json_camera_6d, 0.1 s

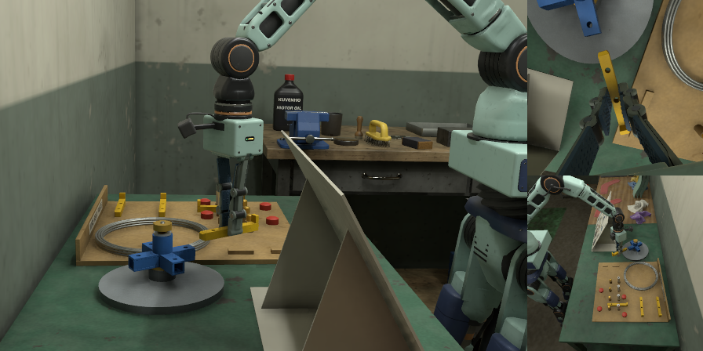R -57 80 1086, -3 98 21, -62 -18 76, 13. Base. Camera 1249, 4 -98 -21
{"arm": {"position": [-0.057, 0.080, 1.086], "rotation": [-0.783, 0.106, -0.613, -0.621, -0.185, 0.762], "gripper": 0.013}, "base": [0.000, 0.000, 0.000]}

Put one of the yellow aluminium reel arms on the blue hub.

{"arm": {"position": [-0.057, 0.094, 1.078], "rotation": [-0.803, 0.098, -0.588, -0.595, -0.189, 0.781], "gripper": 0.007}, "base": [0.000, 0.000, 0.000]}
